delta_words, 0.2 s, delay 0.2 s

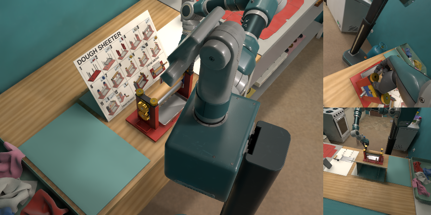R 117 1022 975, 1 100 0, -18 0 -98, 13, tips 8 26 124, 20 64 126, 6 44 69, -10 42 61, -22 41 55. Base. Camera 1220, 0 80 60, 100 0 0

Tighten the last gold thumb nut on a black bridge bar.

R right 0 tipaway 0 open 2t507497500i495504500m500500500r500500500l500500500 B500500500
